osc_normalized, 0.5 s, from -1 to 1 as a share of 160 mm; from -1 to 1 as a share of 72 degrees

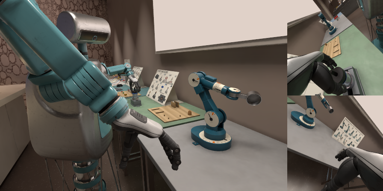R 347 -434 1023, 0 0 -100, 100 0 0, 96, tips 15 -12 123, 21 106 124, 4 106 125. L 236 643 976, 0 0 -100, -70 72 0, 63, tips 15 -8 124, 21 -86 125, 4 -86 126. Base. Camera 359 -775 1264, -3 97 -23, 100 2 -7

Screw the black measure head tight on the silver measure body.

[0.000, 0.000, 0.000, 0.000, 0.000, 0.000, -1.00, 0.000, 0.000, 0.000, 0.000, 0.000, 0.000, 0.000, 0.000, 0.000, 0.010, 0.000, -0.003, 0.000, 0.005, 0.607, -0.32, 0.000, 0.000, 0.000, 0.000, 0.000, 0.000, 0.000, 0.000, 0.000, 0.000, 0.000, 0.000]
